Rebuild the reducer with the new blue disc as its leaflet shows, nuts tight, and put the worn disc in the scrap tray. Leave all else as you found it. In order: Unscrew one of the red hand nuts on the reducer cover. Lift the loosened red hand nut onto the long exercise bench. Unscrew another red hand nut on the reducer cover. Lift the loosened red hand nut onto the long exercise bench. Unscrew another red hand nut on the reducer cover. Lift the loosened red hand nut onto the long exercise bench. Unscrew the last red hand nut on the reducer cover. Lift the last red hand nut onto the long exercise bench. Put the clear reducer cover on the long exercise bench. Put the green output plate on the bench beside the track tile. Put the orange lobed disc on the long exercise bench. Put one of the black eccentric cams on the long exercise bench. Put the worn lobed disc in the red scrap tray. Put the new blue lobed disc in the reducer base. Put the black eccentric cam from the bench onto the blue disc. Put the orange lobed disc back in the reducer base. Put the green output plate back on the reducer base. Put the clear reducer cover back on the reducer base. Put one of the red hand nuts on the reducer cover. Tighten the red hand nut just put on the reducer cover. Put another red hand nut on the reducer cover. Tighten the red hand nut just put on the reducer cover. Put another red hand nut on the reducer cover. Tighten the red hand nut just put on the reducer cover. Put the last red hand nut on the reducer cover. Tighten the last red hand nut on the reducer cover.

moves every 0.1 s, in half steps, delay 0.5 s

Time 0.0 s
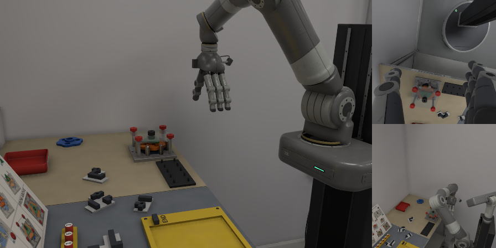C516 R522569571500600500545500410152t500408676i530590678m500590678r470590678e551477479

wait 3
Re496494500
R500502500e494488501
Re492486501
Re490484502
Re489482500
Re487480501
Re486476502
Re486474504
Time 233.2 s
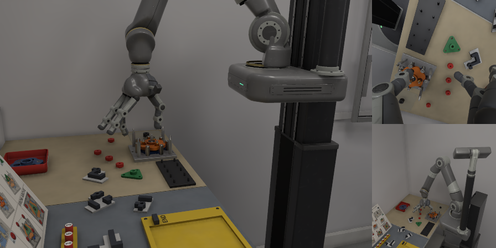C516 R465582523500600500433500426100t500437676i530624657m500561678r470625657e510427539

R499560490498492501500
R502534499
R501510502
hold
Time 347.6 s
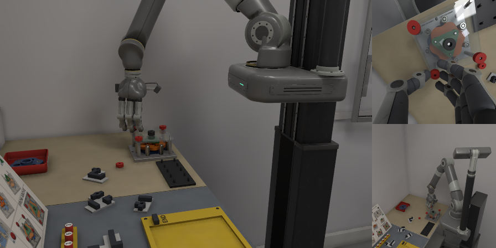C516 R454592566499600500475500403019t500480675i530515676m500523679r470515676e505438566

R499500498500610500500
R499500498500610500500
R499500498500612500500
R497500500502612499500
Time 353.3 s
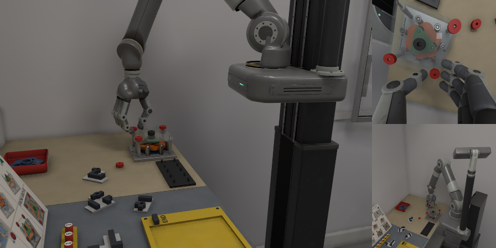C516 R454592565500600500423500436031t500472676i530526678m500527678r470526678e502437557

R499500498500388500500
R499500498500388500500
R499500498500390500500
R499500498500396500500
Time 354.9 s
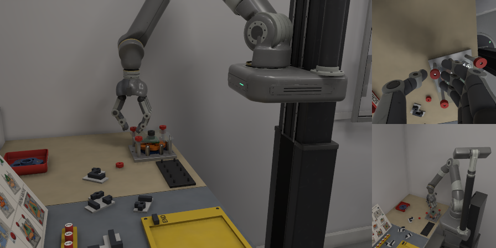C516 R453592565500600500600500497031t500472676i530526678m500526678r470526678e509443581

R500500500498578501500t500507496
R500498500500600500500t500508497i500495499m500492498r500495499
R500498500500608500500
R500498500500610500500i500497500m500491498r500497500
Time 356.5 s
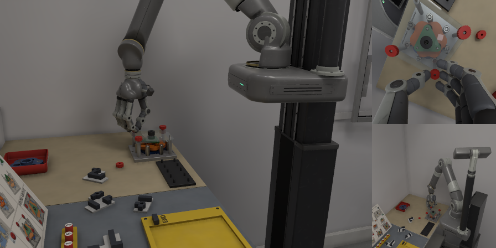C516 R455592565500600499416500445019t500480675i530514676m500522678r470515676e502437557

R498500501500610500500
R498500501500612500500
R498500501500612500500
R498500501502610499500
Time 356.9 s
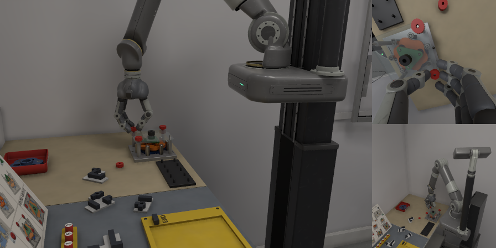C516 R455592565500600500404500527019t500480675i530514676m500522678r470515676e499437548

R498500501502610499500
R500500500500610500500m500489497
R500500500500610500500
R500500503502610499500
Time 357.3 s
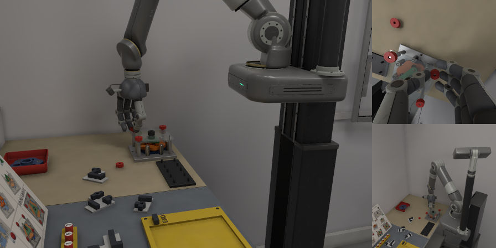C516 R454592564500600499448501586019t500480675i530513676m500522678r470514676e497438541

R501500502502610499500
R501500502500610500500
R501500502500610500500
R501500502502610499500
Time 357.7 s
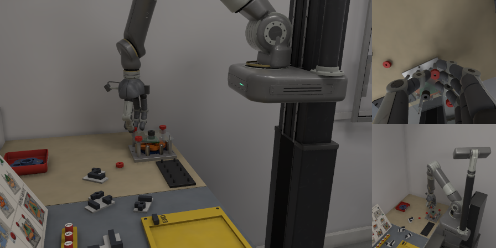C516 R454592565500600499540501592019t500480675i530513676m500523679r470514676e494441527

R500500500502610499500
R500500500500612500500
R501500502500610500500
R502500499500606500500
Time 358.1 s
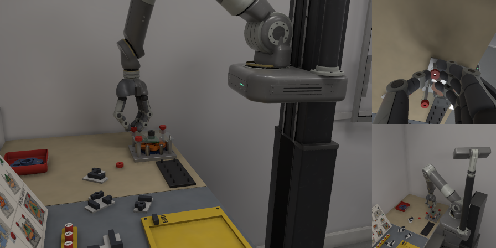C516 R454592565500600499592500540019t500480675i530513676m500522679r470514676e492445518

R502500499500582500500
R500500500500554500500
R499500498500528500500
R499500498
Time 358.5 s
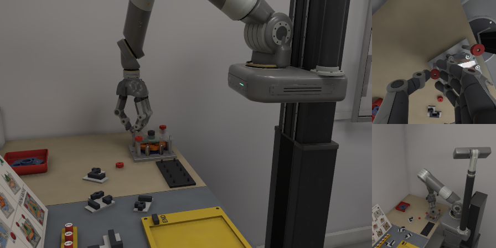C516 R454592566500600500590500457019t500481675i530513676m500523679r470514676e489453506

hold
hold
R499500498500496500500t500504499m500494498
R499500498500492500500t500499500m500499500
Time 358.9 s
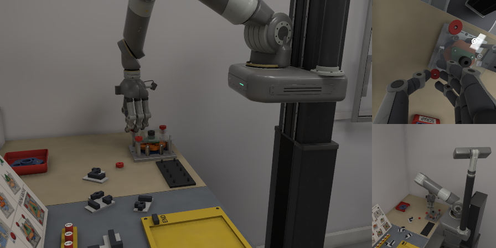C516 R454592566500600500555500416019t500481675i530513676m500523679r470514676e488460498

R499500498500484500500t500498500i500502500m500501500r500502500
R499500498500470500500t500497500i500503500m500503500r500503500
R499500498500434500500t500497500i500505500m500504500r500505500
R499500498500402500500t500494500i500508501m500505500r500507501
R500500500500388500500t500494500i500509501m500502499r500508501
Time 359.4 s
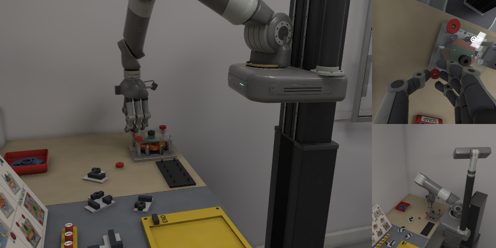C516 R454592566500600500554500416020t500480675i530513676m500523679r470514676e488460498

R500500500500386500500t500496500i500507501m500500499r500507501e510456557
R502500499500386500500m500498499r500505501
R502498499500386500500i500502501
R502498499500386500500
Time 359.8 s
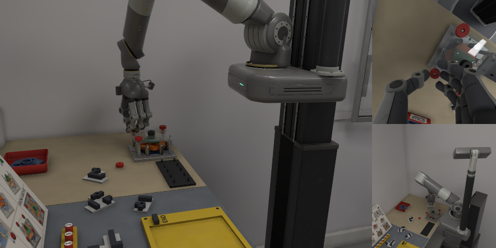C516 R454592565500600500575500434025t500477675i530516676m500526679r470516676e489457501

R500498497500386500500i500501501r500501501
R502500499500386500500
R502500499500386500500
R503500500500386500500
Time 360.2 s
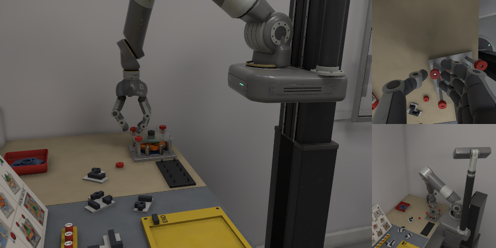C516 R454593565500600500597500525031t500472675i530524677m500527678r470525677e491447515

R503498500497386500500
R503500500499388498500
R501500502500388500500
R503500500500386500500
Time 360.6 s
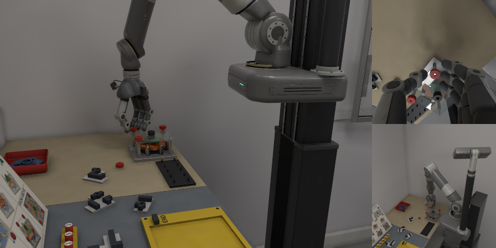C516 R454592565500600500542500591031t500472675i530526678m500526678r470526678e494441527

R501498502500386500500
R501500502499388498500
R501500502499388498500
R500500503498386501500
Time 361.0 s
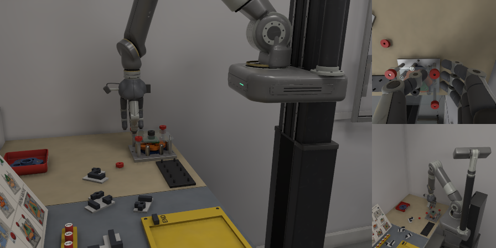C516 R454592565500600500457500590031t500472675i530526678m500526678r470526678e497438538

R500500503498386501500
R500500503500388500500
R498500501500388500500
R500500500500386500500
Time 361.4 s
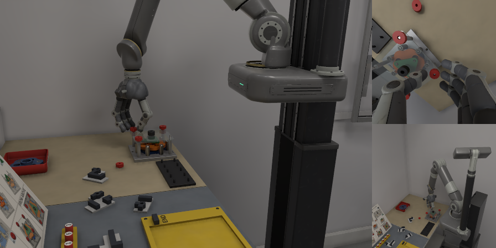C516 R455592565500600500403500524031t500472675i530526678m500526678r470526678e499437548

R500500503500386500500
R498500501500388500500
R497500500500388500500
R497500500500386500500
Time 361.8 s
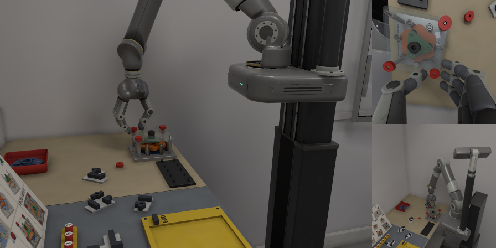C516 R454592565500600500414500450031t500472675i530526678m500526678r470526678e501437556

R497500500500386500500
R499500498500386500500
R499500498500392500500
R500500500500416500500
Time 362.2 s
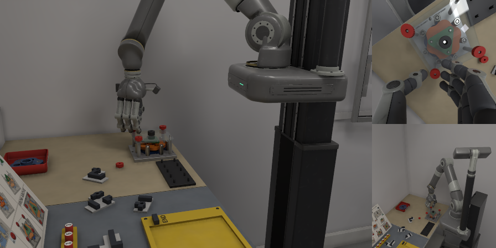C516 R454592566500600500483500401031t500472675i530526678m500526678r470526678e504438565

R500500500500446500500
R499500498500474500500
R500500497500492500500
hold
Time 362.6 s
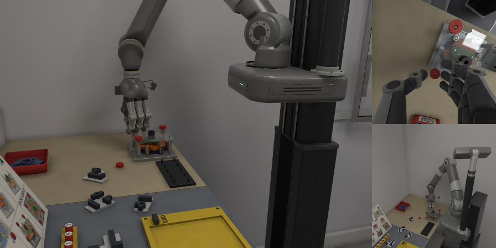C516 R454592565500600500573500432031t500472675i530526678m500526678r470526678e507441576

hold
R501500502500502500500t500503500i500495500m500496500r500495500
R500500500500504500500t500511500i500488500m500488500r500488500
R500500500500508500500
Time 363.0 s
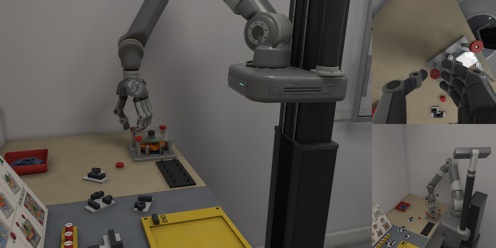C516 R453592565500600500592500461031t500472675i530526678m500526678r470526678e508442579

R498500501500512500500t500509501i500494500m500501500r500494500
R498500501500528500500t500502499i500499499m500496498r500499499
R500502500500550500500t500506497i500497498m500492497r500498498
R503502500500578500500t500511494i500494497m500487496r500495497
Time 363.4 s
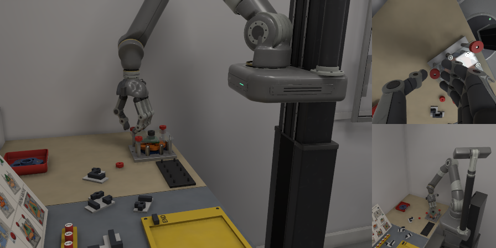C516 R454592565500600500592500461028t500473675i530524678m500525678r470524678e508442579

R501500502500602500500t500513494m500487496r500494498
R503500500500610500500t500513494i500495498m500487496
R503500500500612500500m500486496r500497499
R502500499500612500500t500512495
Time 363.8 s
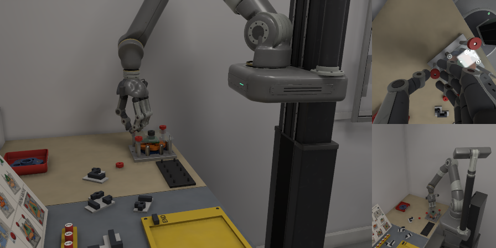C516 R454592565500600500587500451022t500479677i530515678m500524679r470516678e508441578

R502498499500612500500i500499500r500499500
R502498499500612500500
R500500497502612499500
R500500497502610499500
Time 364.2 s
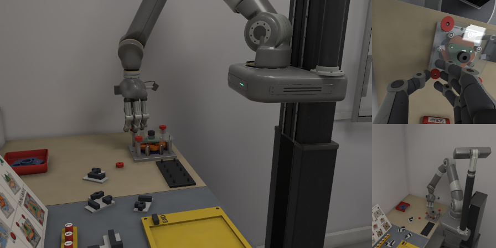C516 R454592566500600500523500403019t500481675i530509675m500523679r470510676e505439569

R500498497500610500500
R499500498500612500500
R499500498500612500500
R497498497502612499500
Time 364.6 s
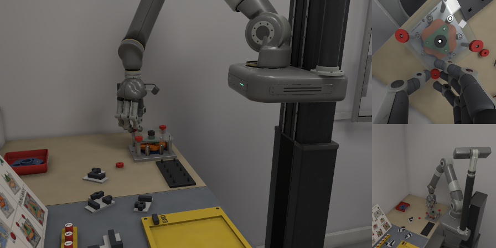C516 R455592566500600499450499413019t500481675i530508675m500523679r470509675e503437563

R499500498502612499500
R497500500500610500500
R497500500500610500500
R497500500500612500500
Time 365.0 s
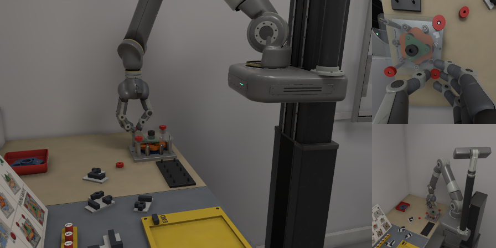C516 R455593565500600499400500492019t500481675i530508675m500523679r470509675e500437551

R497500500500612500500
R497500503500612500500
R497500503502612499500
R498500501502610499500
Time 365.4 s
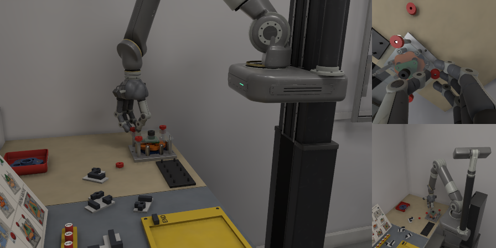C516 R455593565500600500429500570019t500481675i530508675m500523679r470509675e497437541

R500500503500610500500
R500500503500612500500
R500500503500612500500
R500500503500612500500
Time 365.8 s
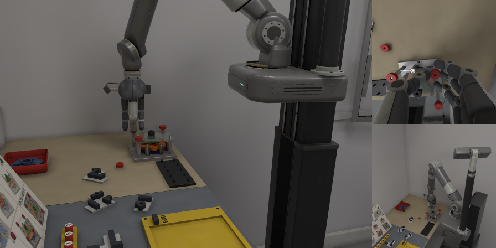C516 R454593564500600500507500600019t500481675i530508675m500523679r470509675e495440530

R503502500500612500500t500512496m500484495
R503502500500612500500
R503502500499612498500
R504504502499612498500
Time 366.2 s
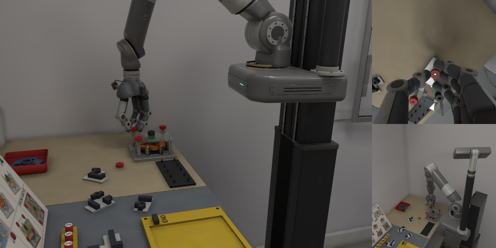C516 R453592565500600500580500560020t500481675i530508675m500524679r470509675e492445518

R504504502500608497500i500499500m500483494r500499500
R503504500500586497500
R507504505502558499500
R508504503500528500500
